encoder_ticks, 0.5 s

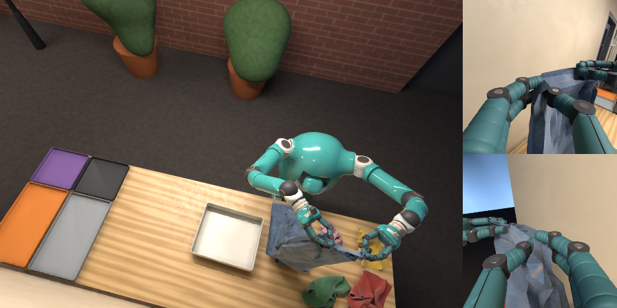R joints 108 52 -33 72 -94 51 -82, 591 -71 1561, 71 70 0, 70 -71 -1, 0, tips 0 -9 146, 12 1 146, -12 7 147. L joints 119 61 -60 73 -75 36 -84, 594 65 1556, 70 -71 0, -71 -70 0, 0, tips 0 7 146, 12 -4 146, -12 -8 147. Torso joints 487. Base. Camera 833 -421 2483, -48 -6 -87, -22 97 5
3278,2645,1669,2870,976,2631,1114,0,0,-9,146,12,1,146,-12,7,147,3403,2742,1368,2877,1194,2460,1088,0,0,7,146,12,-4,146,-12,-8,147,487,0,0,2048

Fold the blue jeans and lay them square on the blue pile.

3278,2645,1669,2870,976,2631,1114,0,0,20,129,12,-17,135,-12,-16,135,3402,2742,1368,2876,1194,2461,1087,0,0,-21,128,12,15,135,-12,15,135,487,0,0,2048
